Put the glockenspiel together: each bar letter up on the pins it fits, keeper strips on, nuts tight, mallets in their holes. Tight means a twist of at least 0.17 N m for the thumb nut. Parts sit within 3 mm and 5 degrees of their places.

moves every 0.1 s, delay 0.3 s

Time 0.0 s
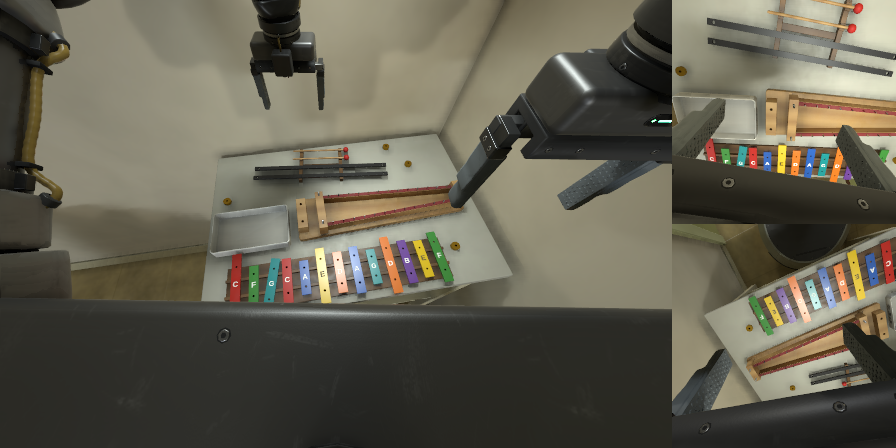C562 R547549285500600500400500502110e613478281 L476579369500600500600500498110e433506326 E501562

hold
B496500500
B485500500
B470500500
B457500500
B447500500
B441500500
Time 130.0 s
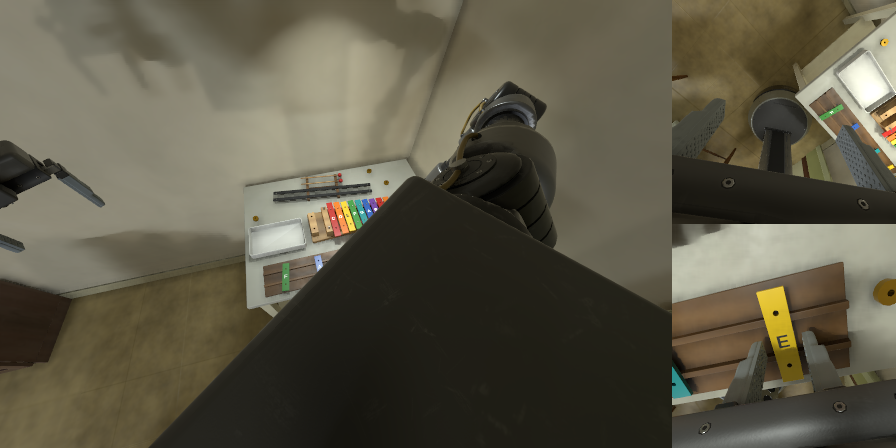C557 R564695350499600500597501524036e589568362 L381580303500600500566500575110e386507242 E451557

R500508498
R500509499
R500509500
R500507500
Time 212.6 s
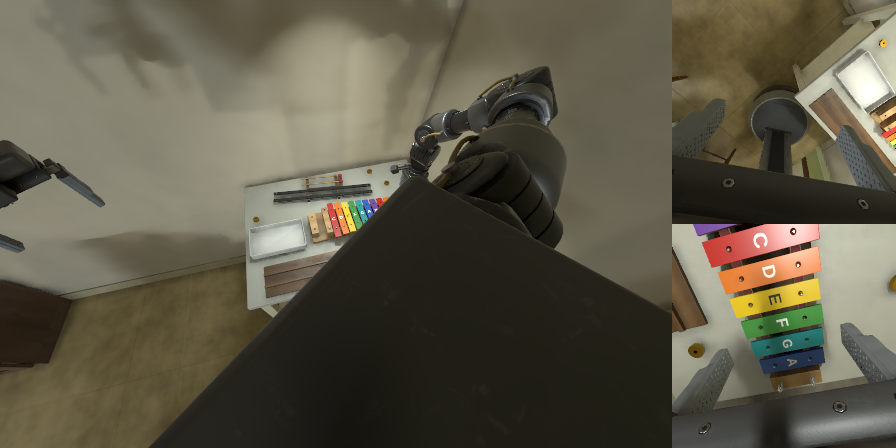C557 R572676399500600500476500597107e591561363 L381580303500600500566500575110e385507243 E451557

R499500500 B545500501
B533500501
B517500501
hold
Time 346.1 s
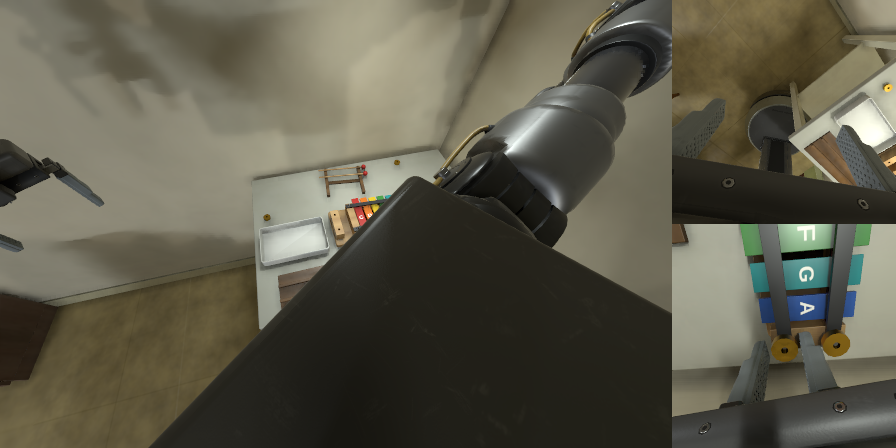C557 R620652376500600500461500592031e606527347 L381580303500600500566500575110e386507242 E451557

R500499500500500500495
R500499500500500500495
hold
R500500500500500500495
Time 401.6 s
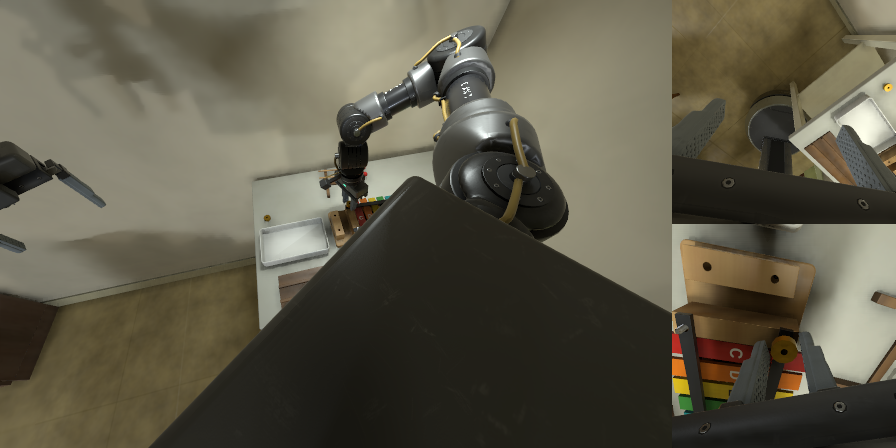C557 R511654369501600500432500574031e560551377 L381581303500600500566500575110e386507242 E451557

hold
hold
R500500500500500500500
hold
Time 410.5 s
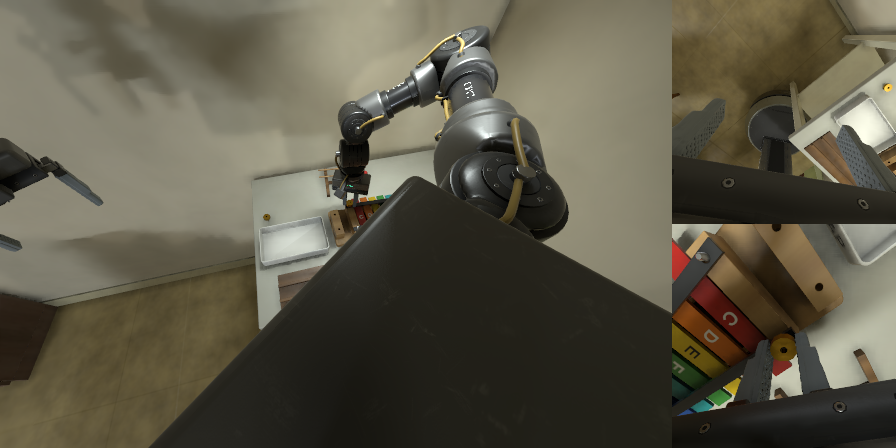C557 R511652369500600500402500522023e562550377 L381579303500600500566500575110e387507242 E451557

R500500500500556500500
R499500500501557500500
R499500500501557500500
R499500500500556500500
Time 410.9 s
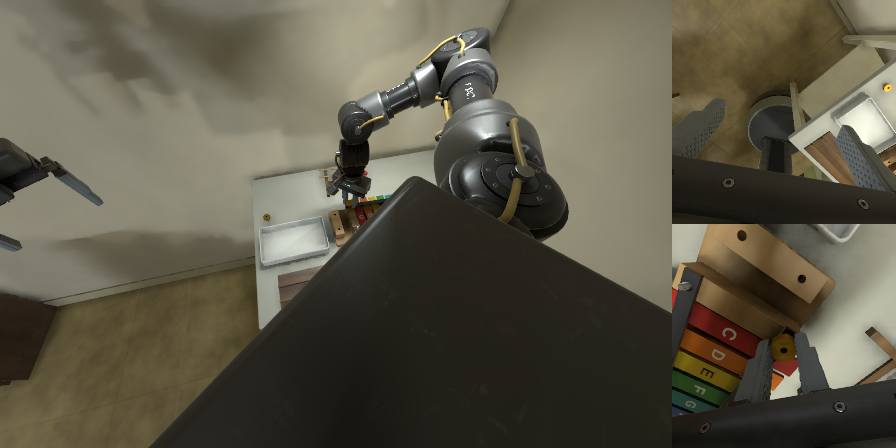C557 R511653369500600500419501558023e562551377 L381579303500600500566500575110e387507242 E451557

R500500500500556500500e500499500
R500500500501556500500
R500500500501557500500
R500500500501557500500
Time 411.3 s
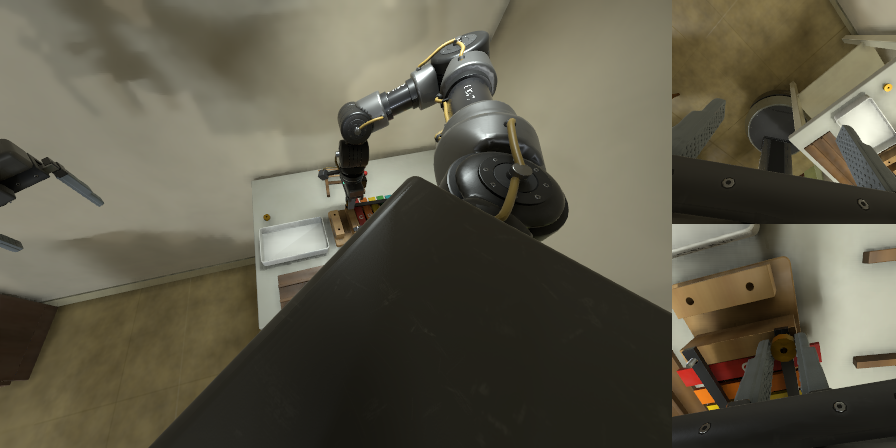C557 R511653369501600500486500599023e562552376 L381580303500600500566500575110e386507242 E451557

R500499500500557500500
R500499500500557500500
R500499500501556500500e500500500
R500499500501556500500e499499500
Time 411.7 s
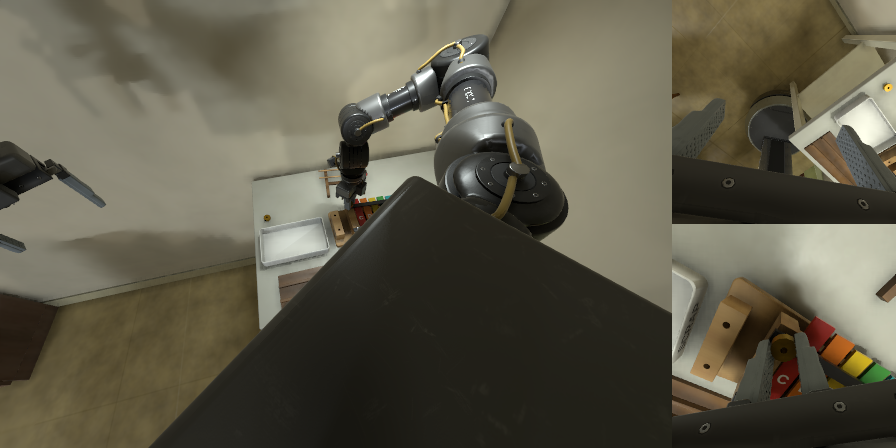C557 R511654369500600500562500579023e563553376 L381581303500600500566500575110e386507242 E451557

R500499500500557499500e499501500
R501499500500556499500e500501500
R501499500500557500500e500500500
R501499500501556500500
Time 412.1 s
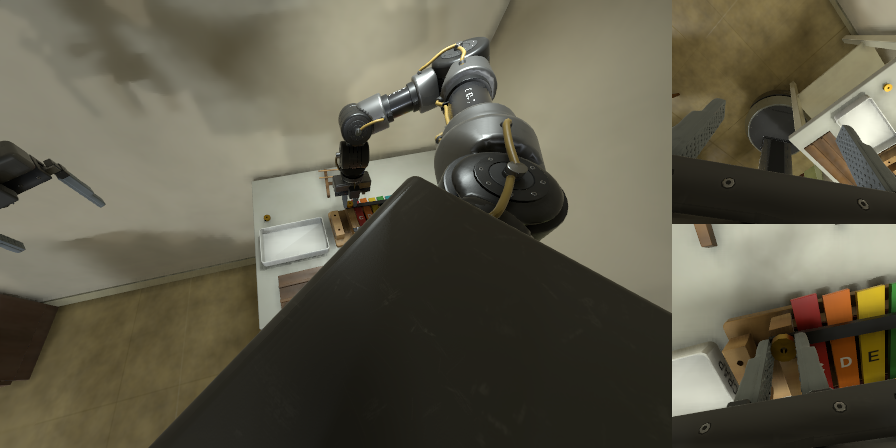C557 R511654369500600500600500509023e563554376 L381581303500600500566500575110e386507242 E451557

R501499500501557499500
R501500500500557499500
R501499500500557500500
R501499500500557500500
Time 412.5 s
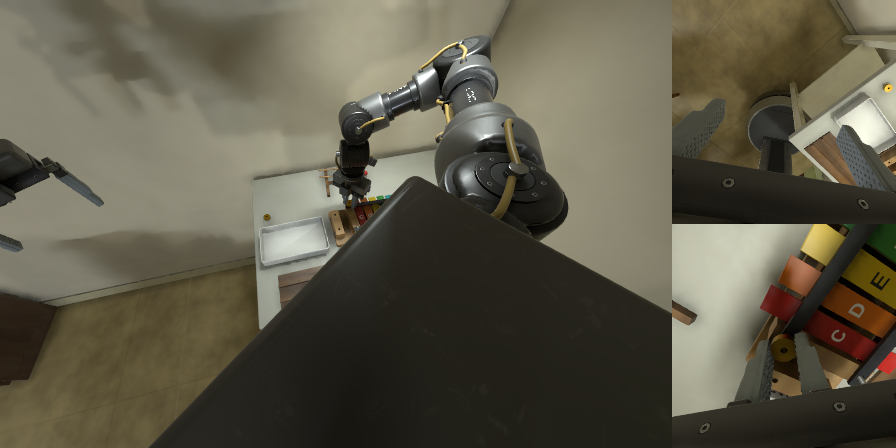C557 R511652369500600500576500435023e564553376 L381579303500600500566500575110e387507242 E451557

R501499500500556500500e499498500
R501499500500557499500e498499500
R501499500500556499500e499501500
R501499500501556500500e500501499
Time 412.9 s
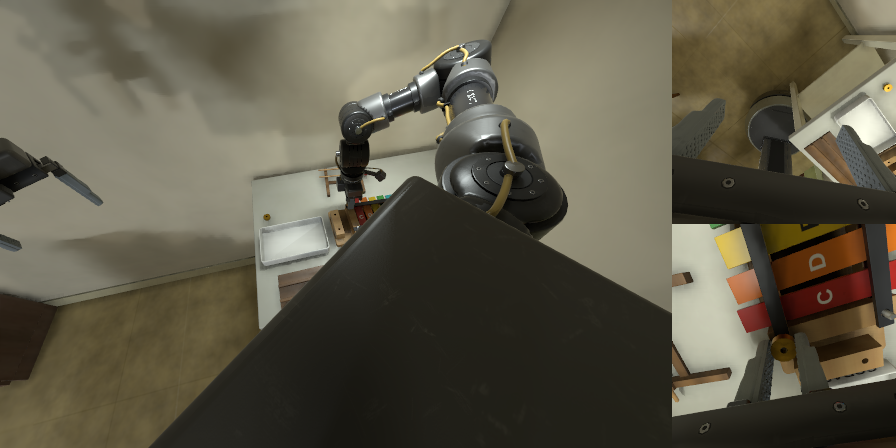C557 R511653369500600500505500400023e564555376 L381579303500600500566500575110e387507242 E451557

R501499500501557500500
R501499500500545500514
R501499500500524500508
hold
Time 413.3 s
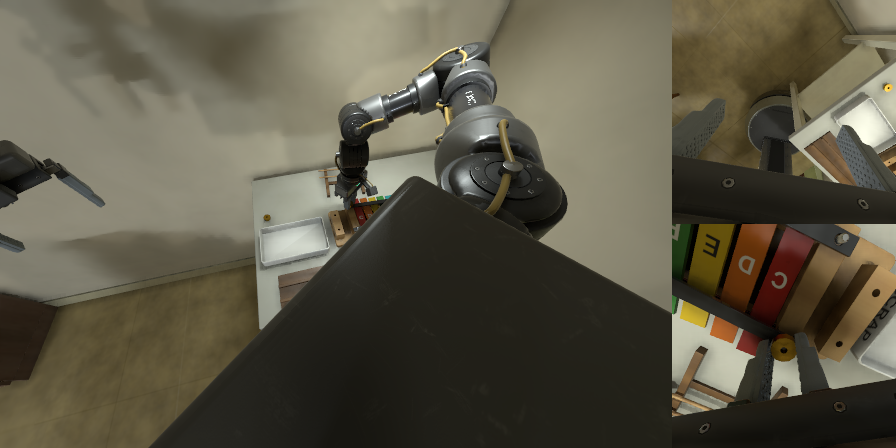C557 R511654369500600500432500427023e564556376 L381581303500600500566500575110e386507242 E451557

hold
hold
hold
hold
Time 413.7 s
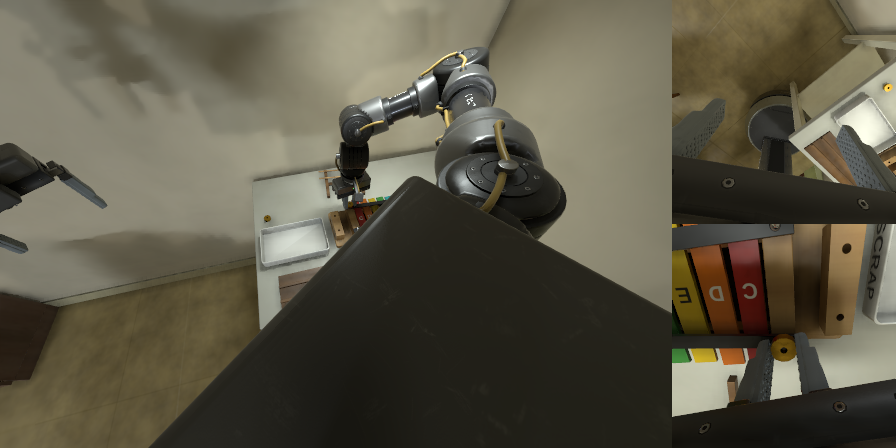C557 R511655369500600500408500461023e565557375 L381581303500600500566500575110e386508242 E451557

hold
R500500499500488500500
R500500499500466500500
R500500500500450500500
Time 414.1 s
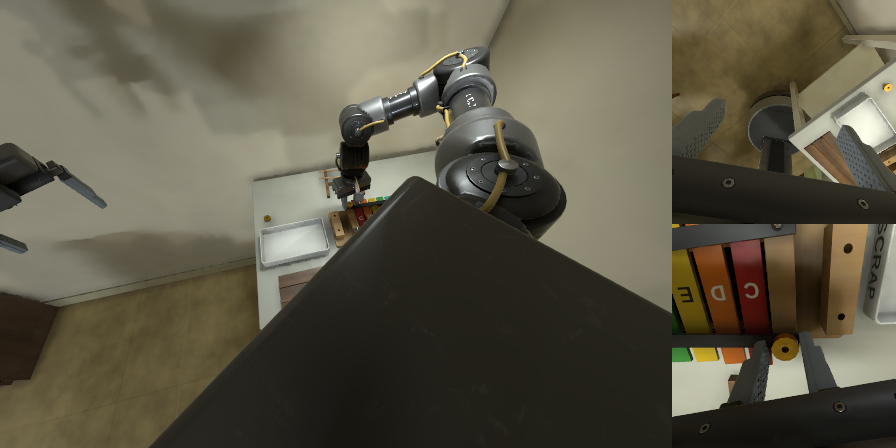C557 R511654369500600500408500460031e565557375 L381581303500600500566500575110e386508242 E451557

R500500500500445500500e497497501
R500500500500444500500
R499499500500443500500
R500499500500444500500
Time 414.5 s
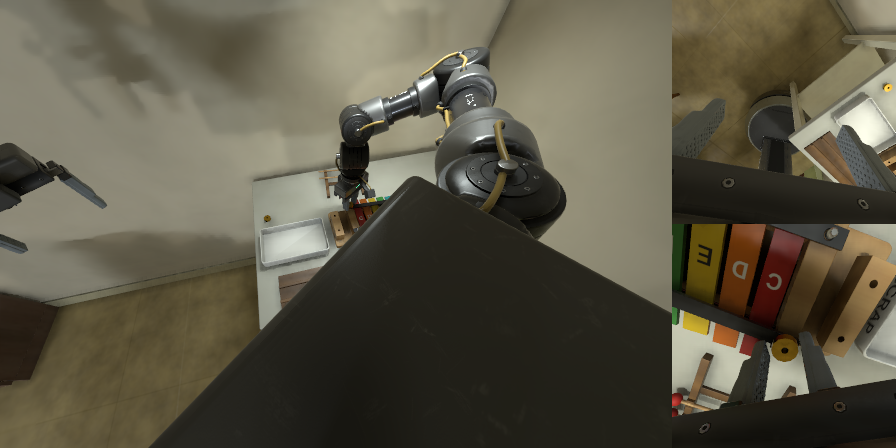C557 R511654369500600500439500421031e565557375 L381581303500600500566500575110e386508242 E451557

R500500500500444500500
R500500500500443500500e497496501
R500499500500443500500
R499499500500443500500
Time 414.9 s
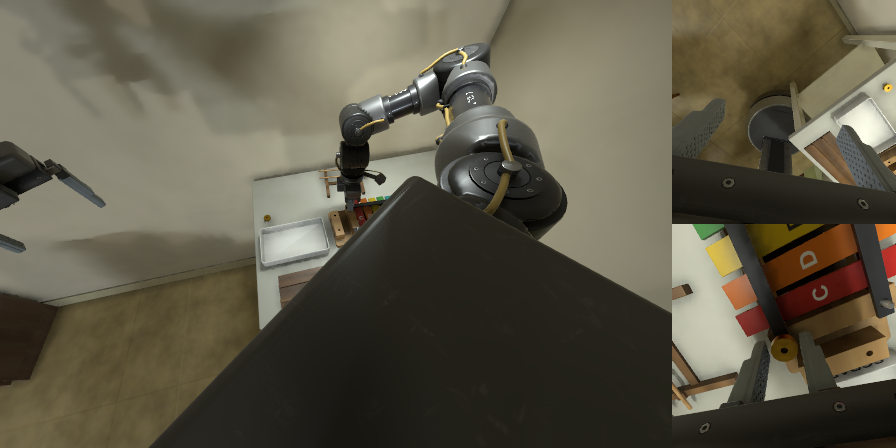C557 R511654369500600500515500401031e564556376 L381581303500600500566500575110e386507242 E451557

R500500499500444499500
R500500500500444500500
R500500500500443500500e499497501
R500500500500443500500e498496501
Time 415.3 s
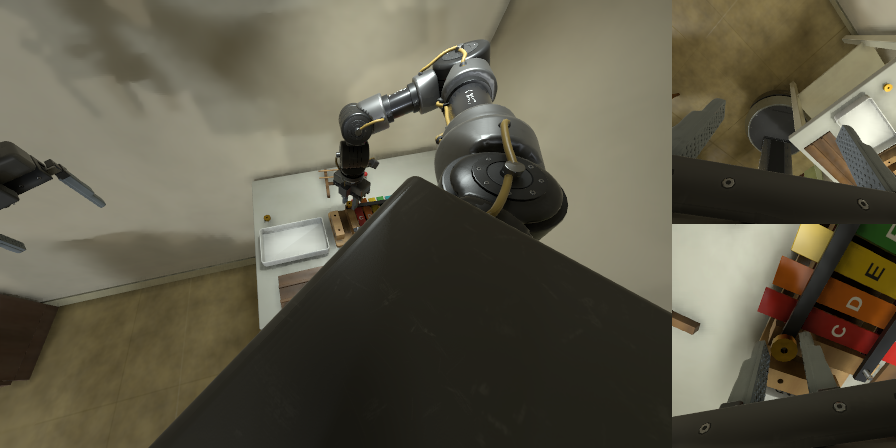C557 R511654369500600500582500442031e564555376 L381581303500600500566500575110e386507242 E451557

R500499500500443500500e498496501
R500499500499444500500
R500500500499444500500
R500500500500444500500
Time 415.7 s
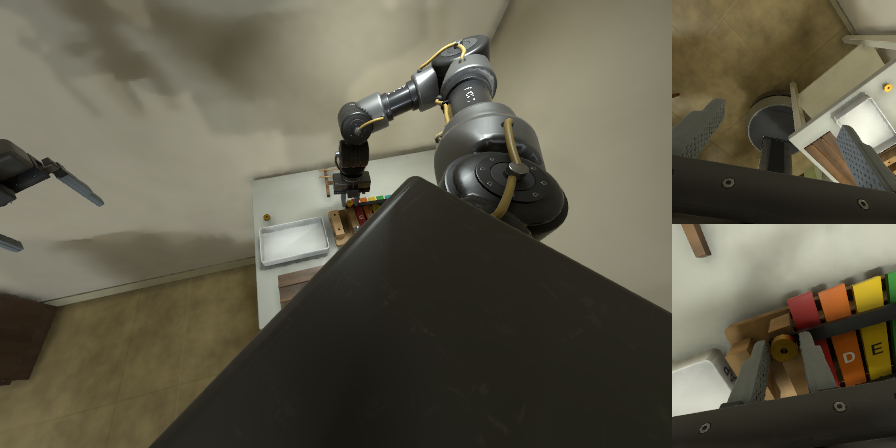C557 R511653369501600500598499520031e563553376 L381580303500600500566500575110e386507242 E451557

R500500500500443500500
R500500500500444500500e499497500
R500500500499444500500e499495501
R500500500499443500500e499497500
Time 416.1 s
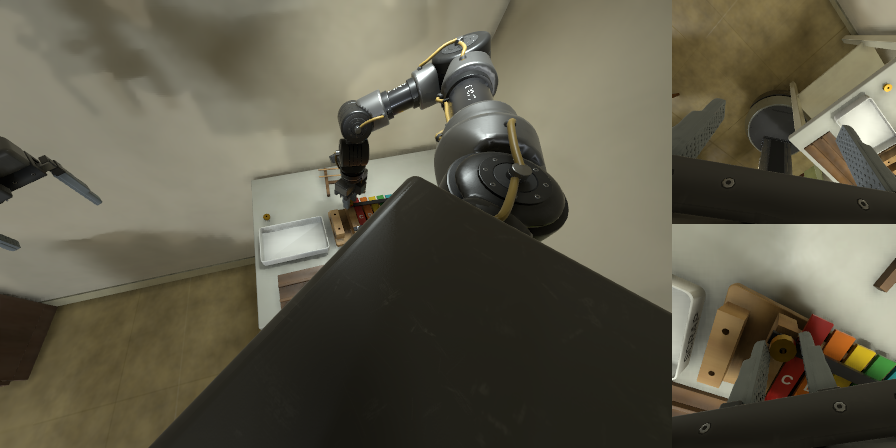C557 R511652369501600500553499585031e563552376 L381579303500600500566500575110e387506242 E451557

R500500500500444500500e500500500
R500499500500444500500e499496501
R501501499500443500500e498498500
R500499499499443500500e500498500
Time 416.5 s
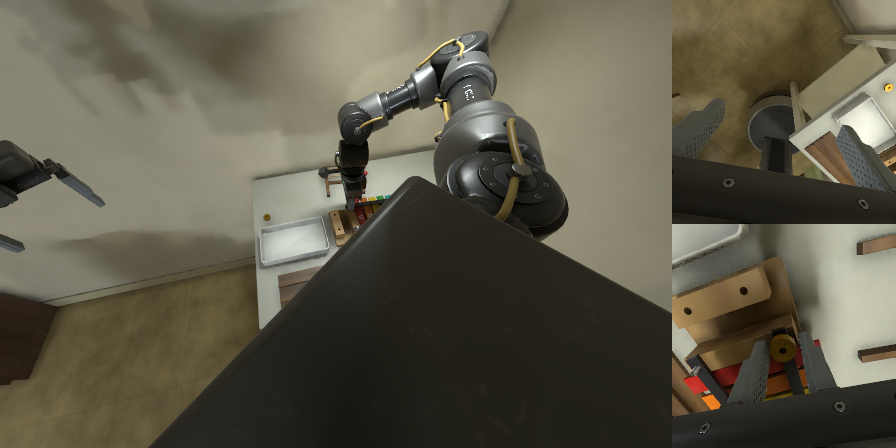C557 R511654369501600500476500597031e562553377 L381581303500600500566500575110e386508242 E451557

R500499499499443500500e499498500
R500501500500456500500e499498501
R499500500500477500500
hold
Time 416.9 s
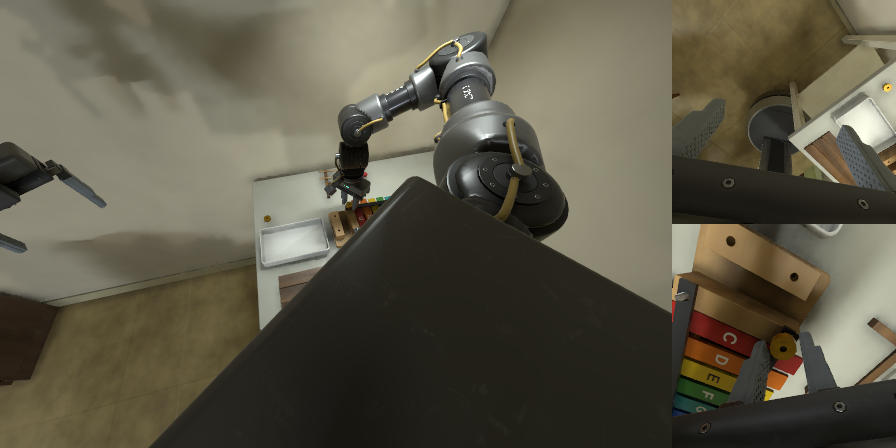C557 R511654369501600500413501550031e562552377 L381581303500600500566500575110e386508242 E451557

hold
hold
R500500500500500500495
hold
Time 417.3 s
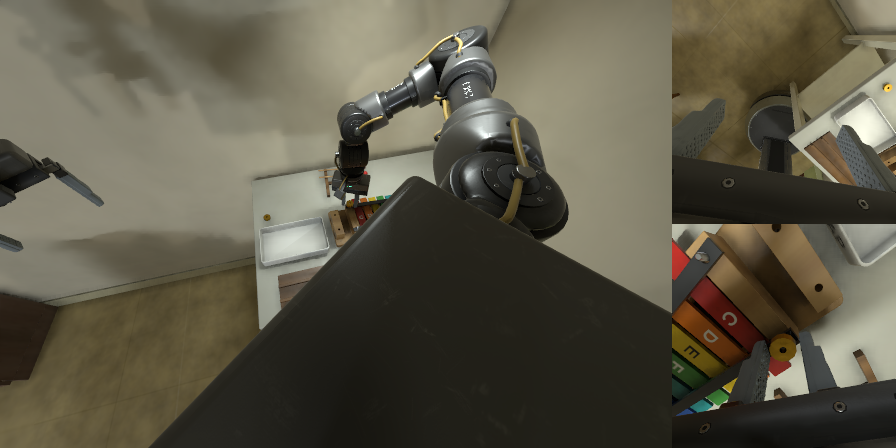C557 R511653369501600500402501522031e561550377 L381580303500600500566500575110e386507242 E451557

R500500500500500500495
R500500500500501500495
R500500500500501500495
R500500499500500500500
R500500500500500500495
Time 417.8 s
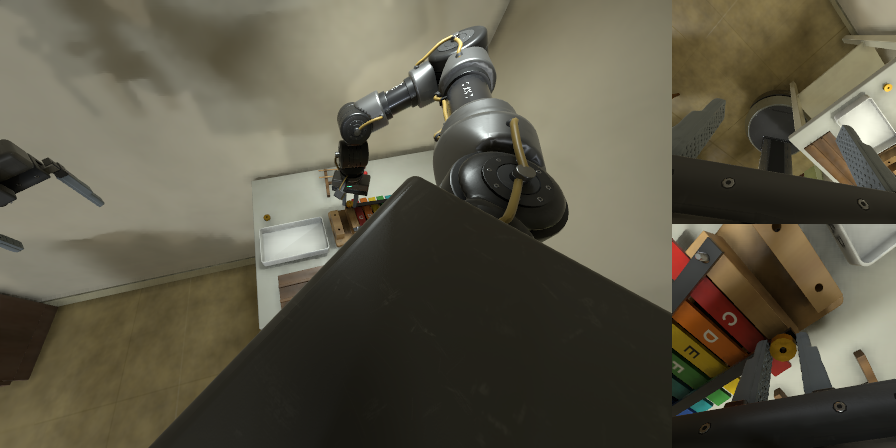C557 R511653369501600500402501522026e561550377 L381580303500600500566500575110e386507242 E451557

hold
R500500500500503500495
R500500499500522500500
R500500499500543500504
R500500500501554500500
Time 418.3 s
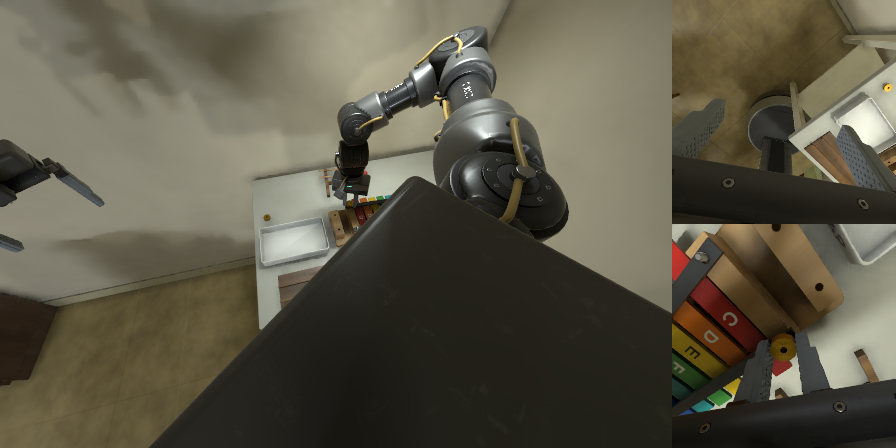C557 R511653369501600500403501522024e561551377 L381580303500600500566500575110e386507242 E451557

R500499500501557500500
R500499500501556500500e501500500
R500499500501556500500e501499500
R500499500501557500500e501500500
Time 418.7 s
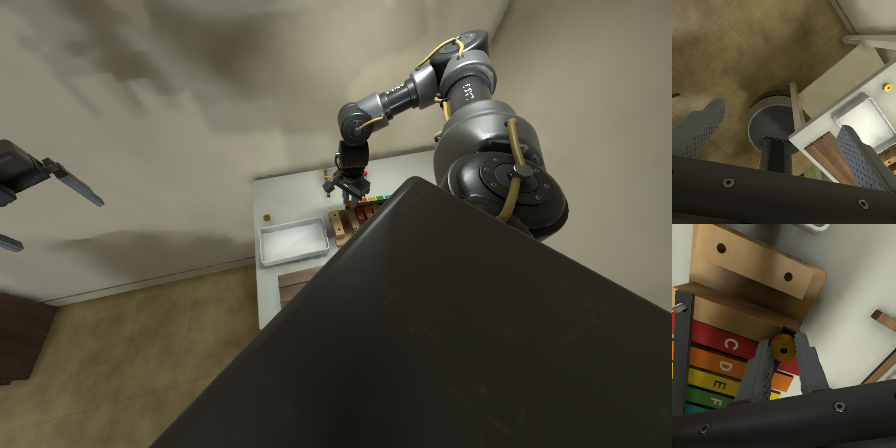C557 R511653369501600500432501574023e562552377 L381580303500600500566500575110e386507242 E451557

R500499500501557500500e501500500
R500499500501557500500
R500499500501556500500
R500499500501556500500
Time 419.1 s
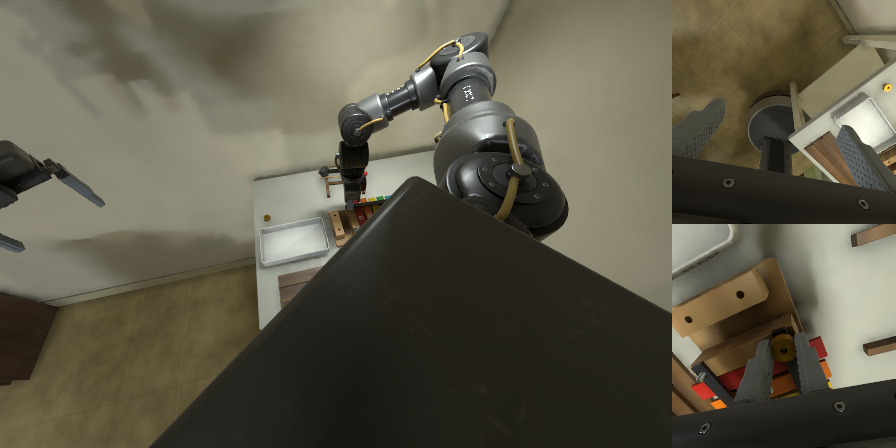C557 R511653369501600500506500600023e562552377 L381580303500600500566500575110e386507242 E451557

R500499500501557500500
R500499500501556500500
R500499501500556500500e499499500
R500499501500556500500
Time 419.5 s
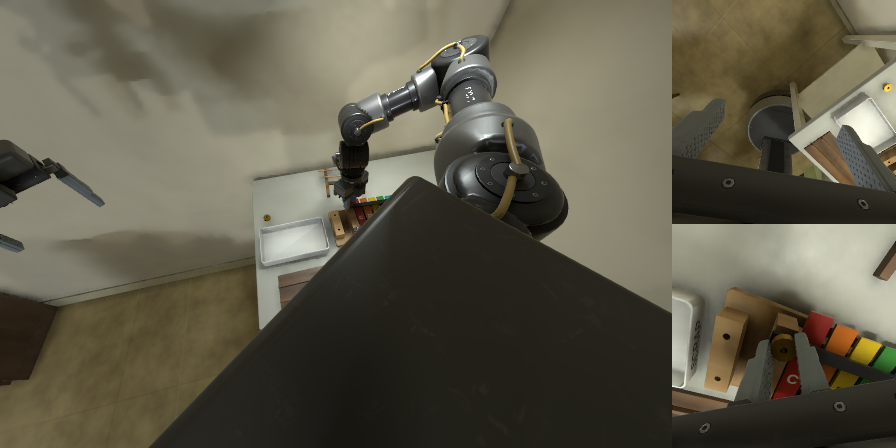C557 R511653369500600500576500564023e563553376 L381580303500600500566500575110e386507242 E451557

R500499500501557500500
R500499501501557499500
R500499501500556499500
R500499501500557500500e500499500
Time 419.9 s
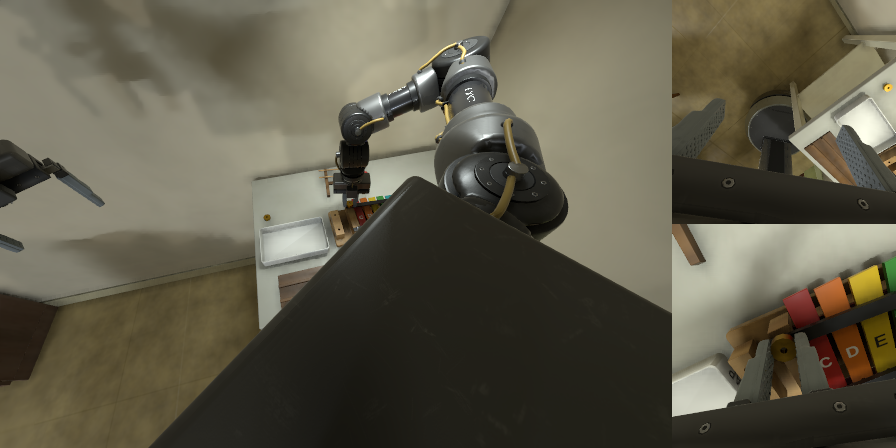C557 R511653369500600499599500489023e563554376 L381580303500600500566500575110e386507242 E451557

R500499501501558500500
R500499501501556500500
R500499501501557500500
R500499501500557500500
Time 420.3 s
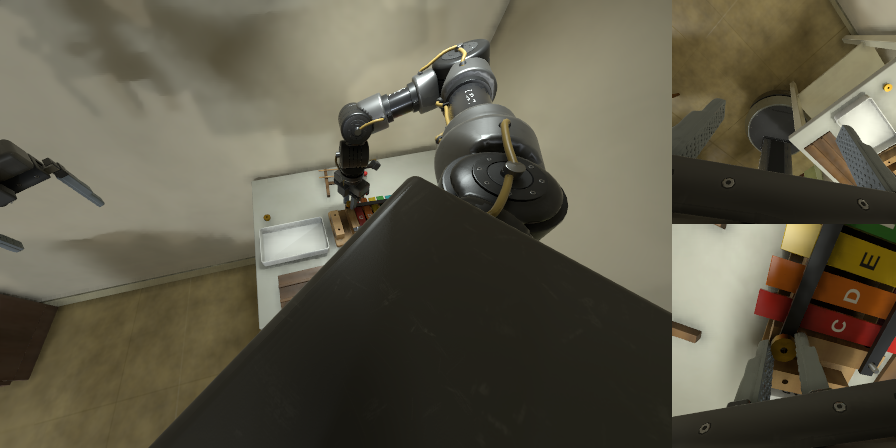C557 R511653369500600499561499421023e564555376 L381580303500600500566500575110e386507242 E451557

R500499501500557500500e500499500
R500499500500556499500
R500499500501557499500
R500499500501557500500
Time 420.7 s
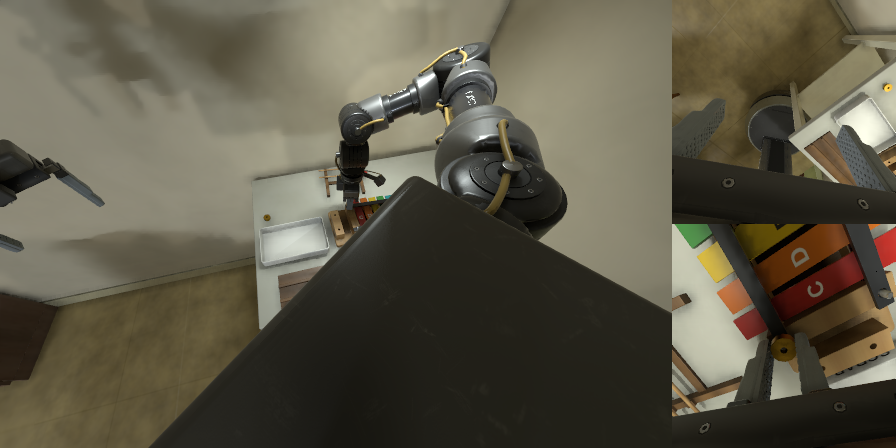C557 R511653369500600500495500400023e564556376 L381580303500600500566500575110e386507242 E451557

R500499500501553500514
R500499500500534500508
R500499500500514500500
hold
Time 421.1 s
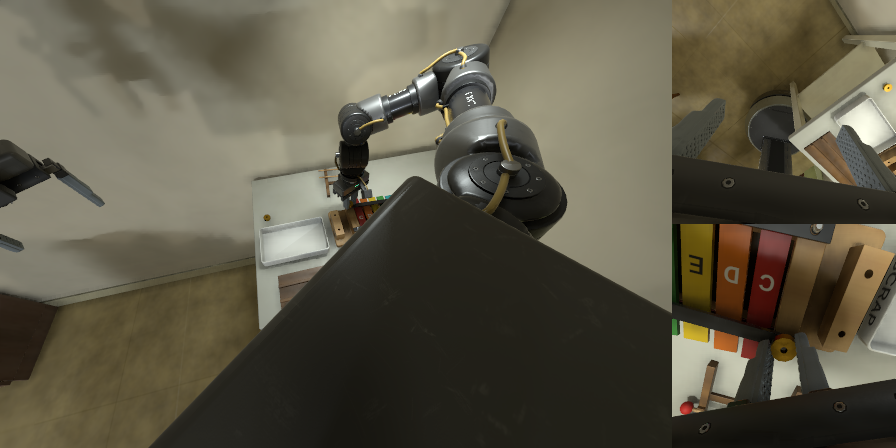C557 R511653369501600500418500442023e564556376 L381580303500600500566500575110e386507242 E451557

R500500500500496500500
R500500500500477500500e499496501
R500500499500457500500
R500500499500446500500
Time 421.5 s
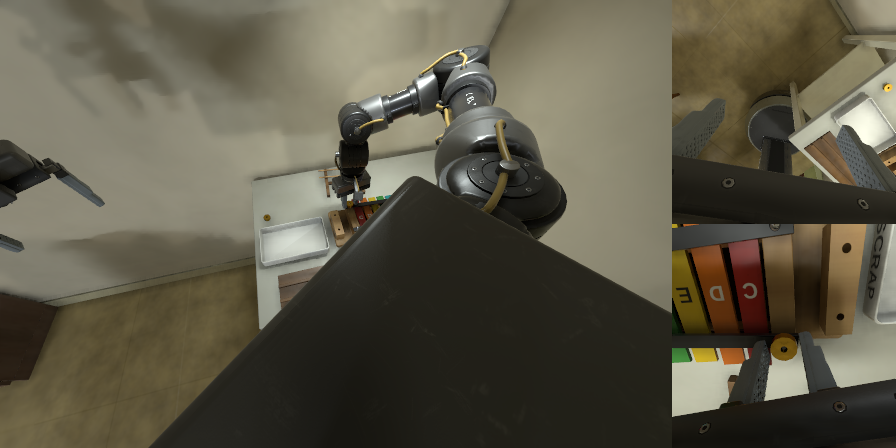C557 R511653369501600500408501460031e564557376 L381580303500600500566500575110e386507242 E451557

R500500500500444500500
R500500500500443500500
R500499500499443500500e499495501
R500499500499443500500
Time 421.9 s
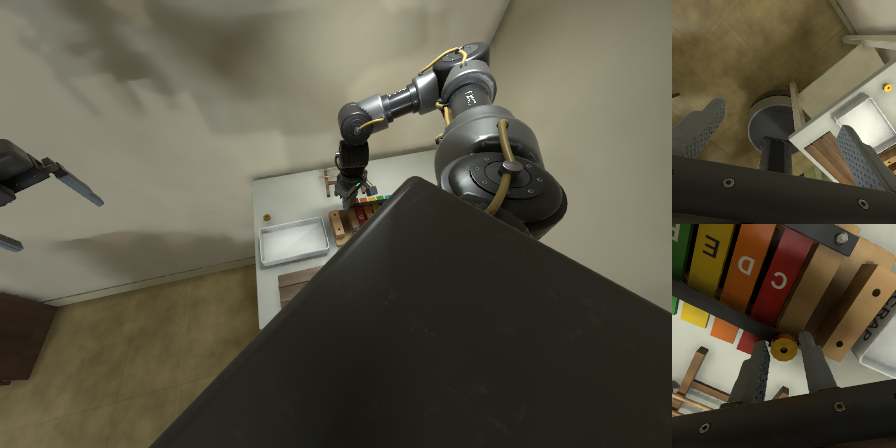C557 R511653369501600500447500415031e564556376 L381580303500600500566500575110e386507242 E451557

R500499500500444500500
R500500499500443500500
R500500500500443500500
R500500500500444500500e498496501
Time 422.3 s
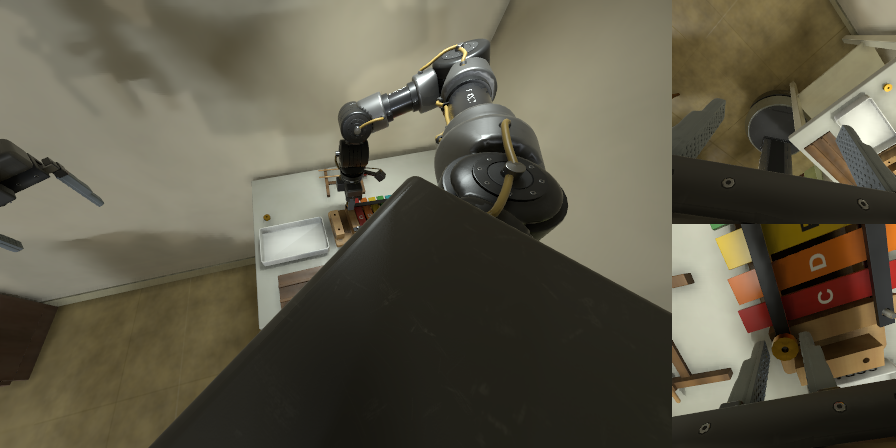C557 R511653369501600500525499403031e564555376 L381580303500600500566500575110e386507242 E451557

R500500500500444500500
R500500500500444500500
R500500499499443500500
R501500499499444500500
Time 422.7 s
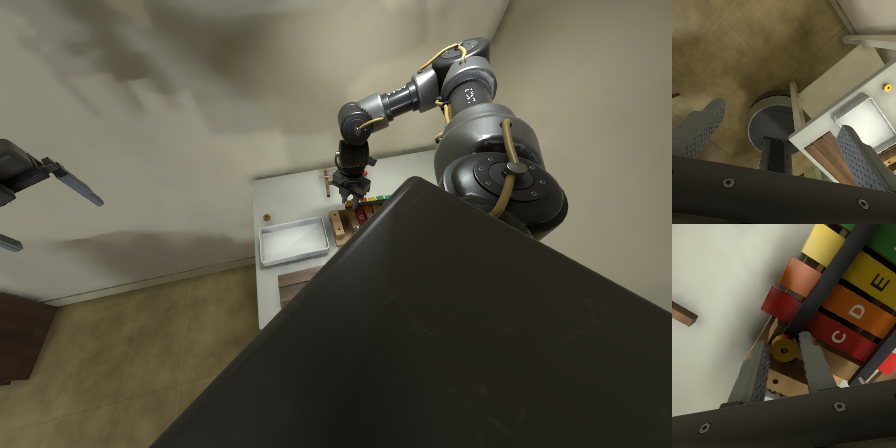C557 R511653369501600500587499451031e563554376 L381580303500600500566500575110e386507242 E451557

R501500500500444500500e499497500
R501500500500444500500e499495501
R500500500500443500500e498495501
R500500499499443500500
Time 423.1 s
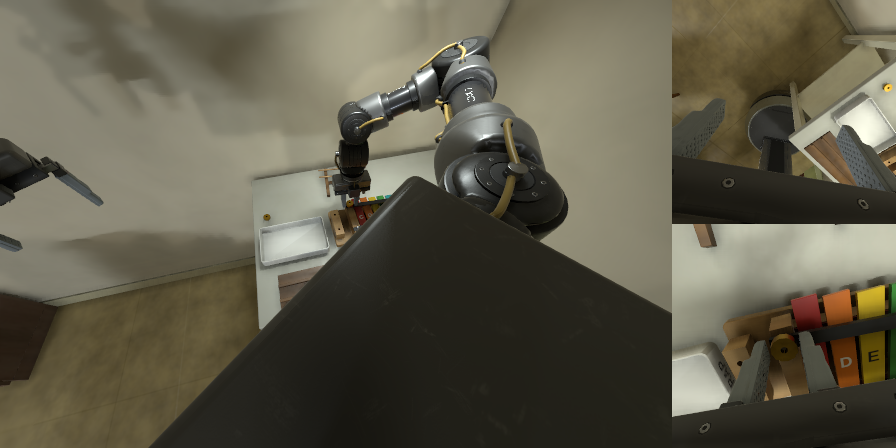C557 R511653369501600500596499529031e563554376 L381580303500600500566500575110e387507242 E451557

R500499500499444500500
R500500500500444500500
R500500500500443501500
R500499500499443500500e499498500
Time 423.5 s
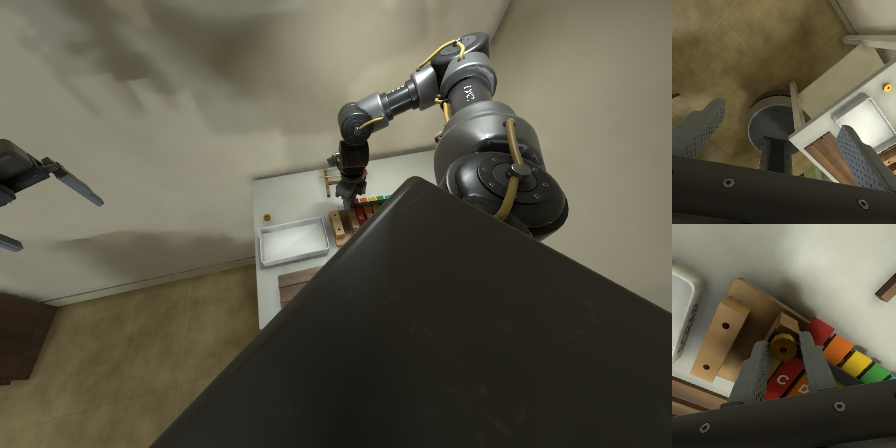C557 R511653369501600500545500589031e562552376 L381580303500600500566500575110e387507242 E451557

R500499500499444500500e498494501
R499499500500443500500
R500500499500444500500
R500500499500443500500
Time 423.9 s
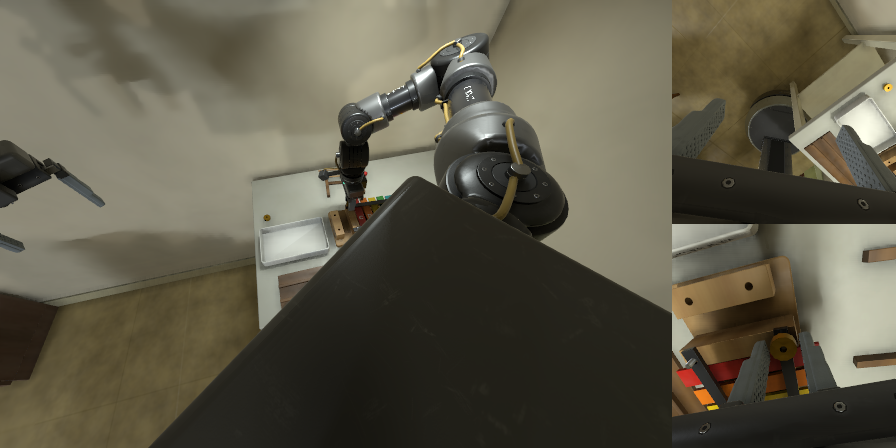C557 R511654369501600500467501594031e562553376 L381581303500600500566500575110e386508242 E451557

R500500500499447500500
R500500500499466500500
hold
hold
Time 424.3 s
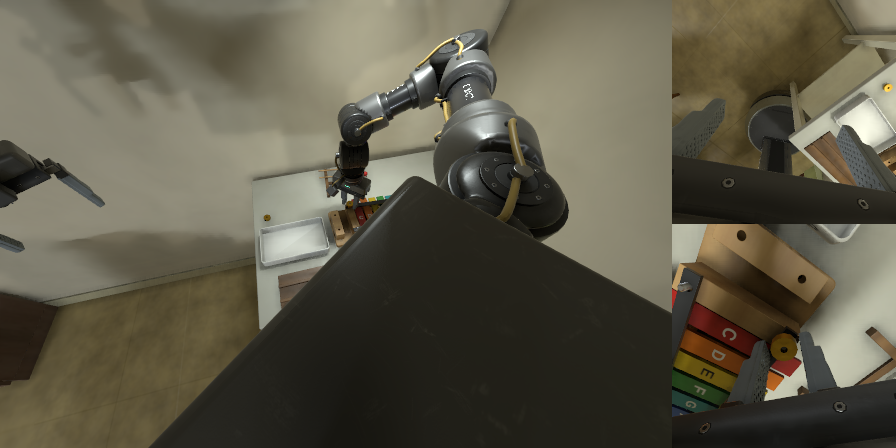C557 R511653369501600500409501541031e562552377 L381580303500600500566500575110e386507242 E451557

hold
hold
R499501500500500500491
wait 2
R499499500500500500491
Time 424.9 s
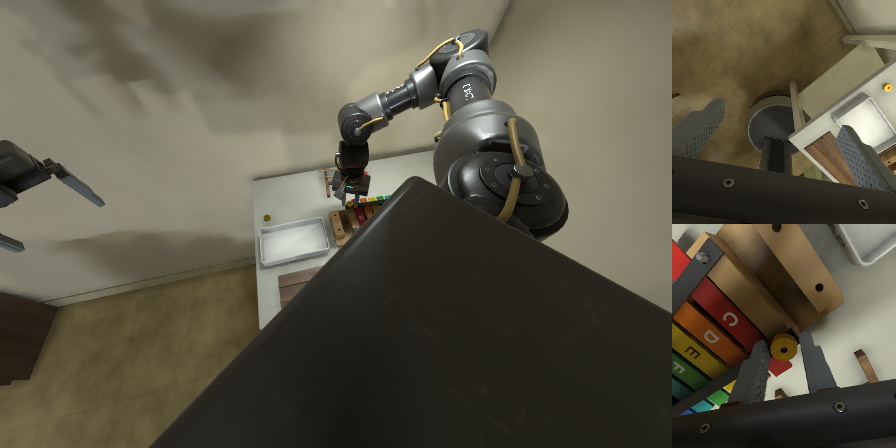C557 R511653369501600500402501522031e562552377 L381580303500600500566500575110e386507242 E451557

hold
R500500500500500500491
R500500500500503500500
R500500500501520500500
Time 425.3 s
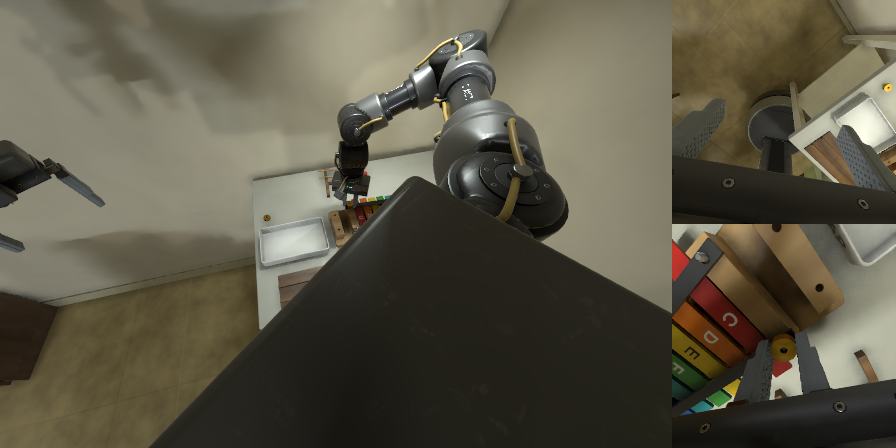C557 R511654369501600499402501522023e561552377 L381580303500600500566500575110e386507242 E451557

R500500500501538500500e500500500
R499500500501548500500e500499501
R499500500501550500500
R499500500501550500500
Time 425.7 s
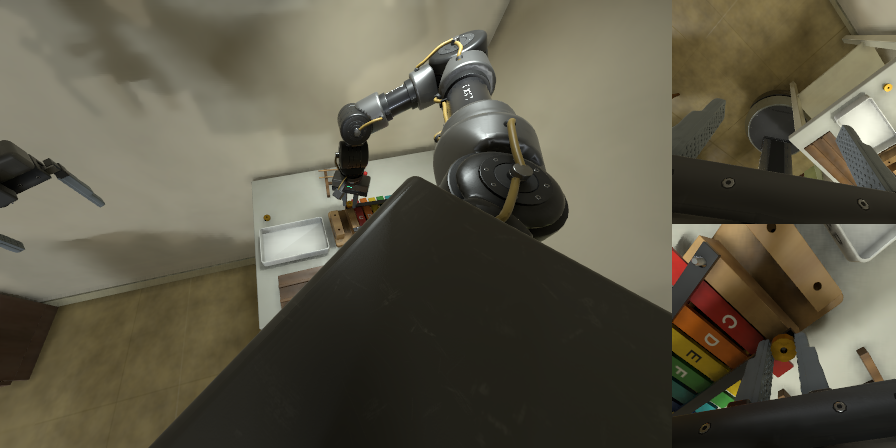C557 R511654369501600500403501526022e561552377 L381580303500600500566500575110e386507242 E451557

R500500500500550500500
R500500500501550500500e501500500
R500499500501551500500e501498500
R500500500501551500500
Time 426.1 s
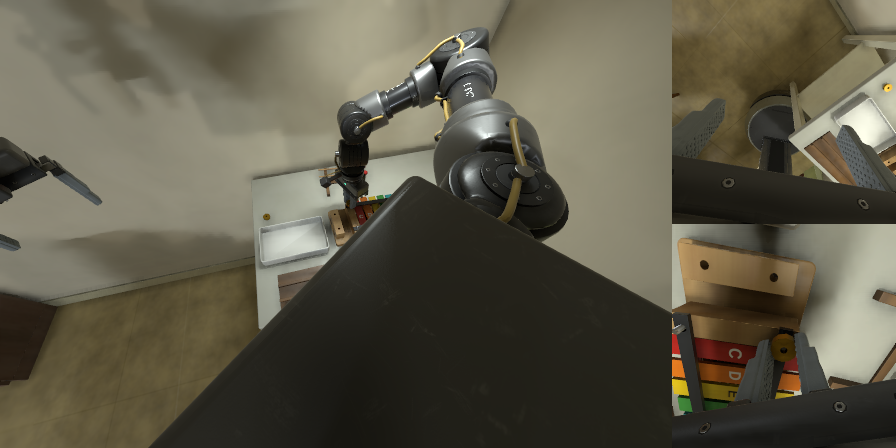C557 R511652369501600500448501586022e562551377 L381579303500600500566500575110e387506242 E451557

R499500500501550500500
R499499500501551500500
R499499501501550500500
R499499501501550500500
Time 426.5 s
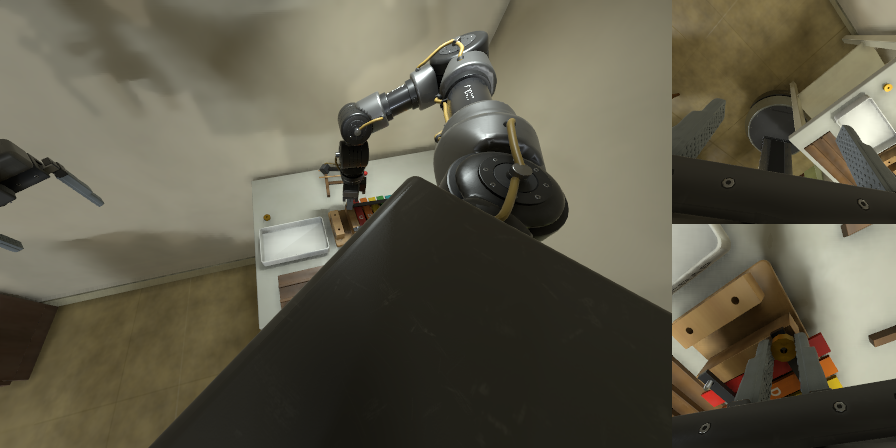C557 R511653369501600499517500599022e562552376 L381580303500600500566500575110e386507242 E451557

R500499501501550500500e500499500
R500499501501550500500
R500499501501551499500
R500499501501550499500
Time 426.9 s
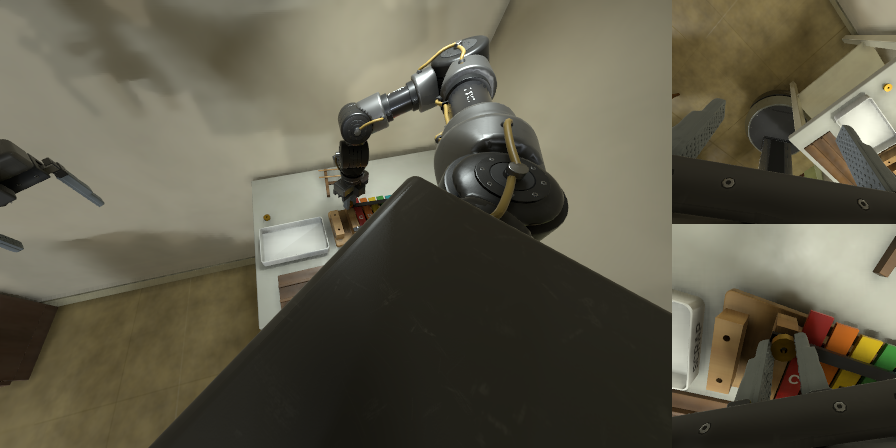C557 R511653369500600499578500563022e563554376 L381580303500600500566500575110e386507242 E451557

R500499501501549499500
R500499501501543500500
R500499501501535500500e499498500
R500499501501531499500
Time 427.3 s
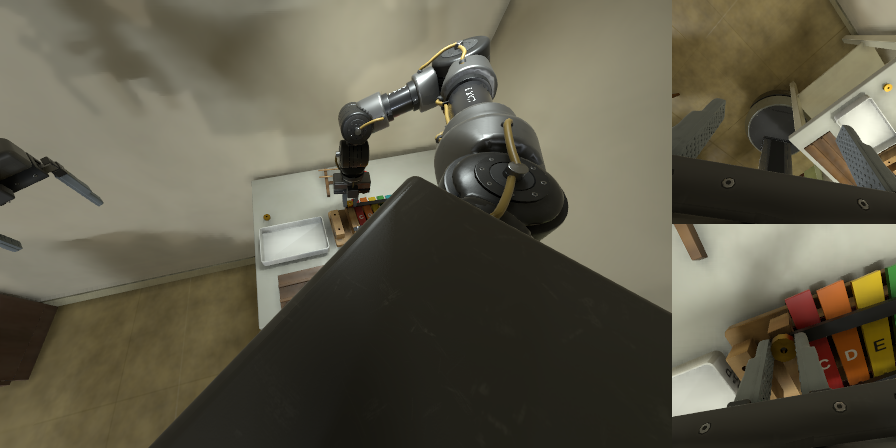C557 R511653369500600499600500497022e563554376 L381579303500600500566500575110e387507242 E451557

R500499501501531499500
R500499500501531500500
R501499500500531500500
R501499500500530500500
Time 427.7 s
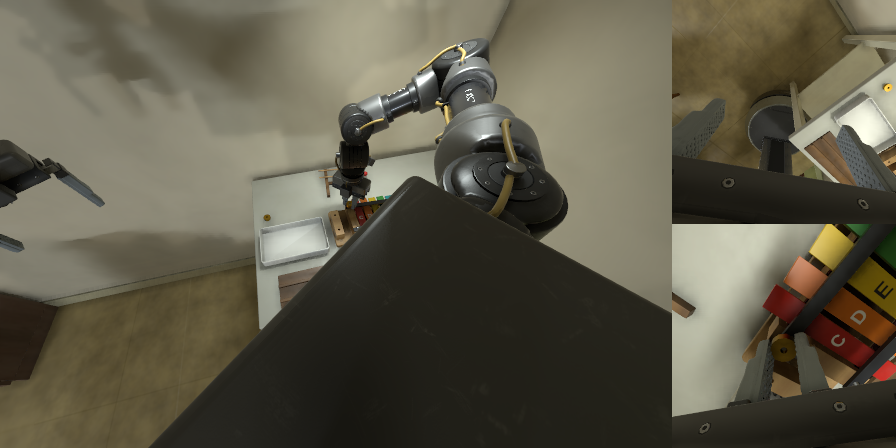C557 R511654369500600500584499445022e563555376 L381580303500600500566500575110e386507242 E451557

R501499500500528500500
R500499500500518500500
hold
hold
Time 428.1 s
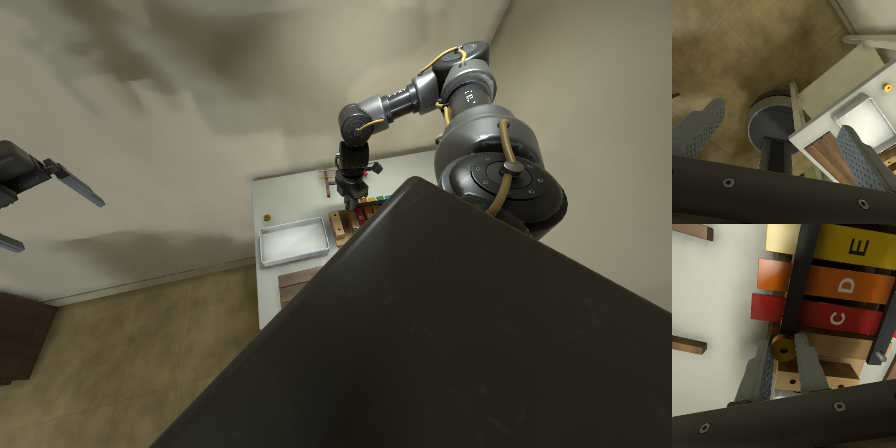C557 R511654369500600500552500415022e564555376 L381580303500600500566500575110e386507242 E451557

hold
R501499500500505500500
R501499500500511500500
R501499500500514500500
